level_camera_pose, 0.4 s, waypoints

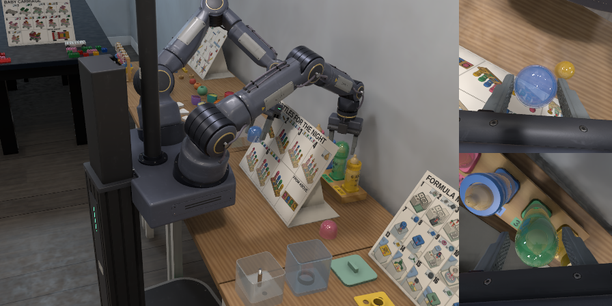R 420 811 1577, 0 100 0, 91 0 -41, 69. L 109 738 1532, -31 90 -31, -71 0 71, 56. Base. Camera 954, 1 47 88, 100 -3 0
R605703644500600500591500459069 L527684633469590469429500571056 B500500500

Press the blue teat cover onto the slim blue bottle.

R606692642500600500591500459069 L539674644471590468425500566046
